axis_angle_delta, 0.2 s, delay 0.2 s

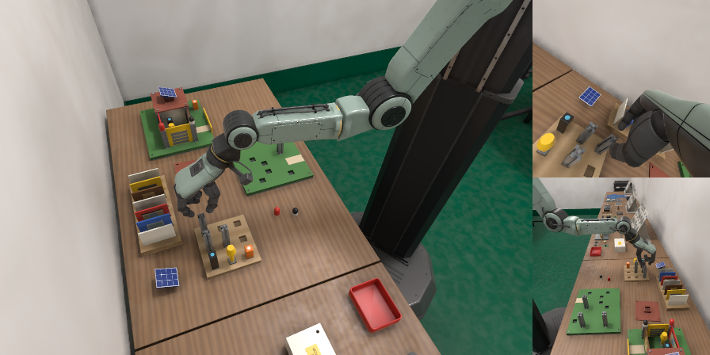R 594 -374 924, 1 0 -100, 82 -58 0, 15, tips 19 32 149, 20 81 150, 8 52 90, -13 49 80. Base. Camera 914 95 1675, -52 -41 -75, -63 78 1

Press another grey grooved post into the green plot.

position: 0.0 0.0 -3.0; rotation: -0.49 -0.80 -0.34 0.1; thumb: 0.0 0.0 0.0; index: -0.1 0.0 0.0; middle: 0.0 0.0 -0.1; ring: 0.0 0.0 0.0
base: 0.0 0.0 0.0
